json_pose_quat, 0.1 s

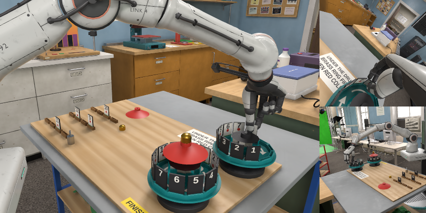R 869 131 126, 4 3 -100, 79 61 5, 15, tips 21 48 177, 33 85 179, 9 85 178, -14 58 88, -31 57 80. Base. Camera 335 -515 465, 29 89 -34, 95 -31 2
{"arm": {"position": [0.869, 0.131, 0.126], "rotation": [0.013, 0.438, 0.898, 0.023], "gripper": 0.015, "thumb": [0.021, 0.048, 0.177], "index": [0.033, 0.085, 0.179], "middle": [0.009, 0.085, 0.178], "ring": [-0.014, 0.058, 0.088], "little": [-0.031, 0.057, 0.080]}, "base": [0.000, 0.000, 0.000]}

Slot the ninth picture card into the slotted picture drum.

{"arm": {"gripper": 0.016, "thumb": [0.021, 0.047, 0.177], "ring": [-0.014, 0.058, 0.091], "little": [-0.031, 0.057, 0.081]}}
